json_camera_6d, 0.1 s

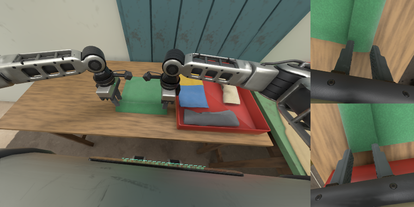R 44 -2 479, -5 57 82, 6 -82 57, 32. L -174 -13 486, 6 58 81, -6 82 -57, 29. Base. Head 5 58. Camera 1272, 0 -53 -85
{"right": {"position": [0.044, -0.002, 0.479], "rotation": [-0.997, -0.076, -0.013, 0.055, -0.819, 0.571], "gripper": 0.032}, "left": {"position": [-0.174, -0.013, 0.486], "rotation": [0.996, 0.019, -0.085, -0.064, 0.816, -0.574], "gripper": 0.029}, "base": [0.000, 0.000, 0.000], "head": [0.088, 1.011]}

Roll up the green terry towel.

{"right": {"position": [0.042, 0.006, 0.477], "rotation": [-0.997, -0.070, -0.012, 0.055, -0.866, 0.497], "gripper": 0.032}, "left": {"position": [-0.174, -0.005, 0.483], "rotation": [0.996, 0.015, -0.086, -0.056, 0.868, -0.493], "gripper": 0.029}, "base": [0.000, 0.000, 0.000], "head": [0.088, 1.011]}
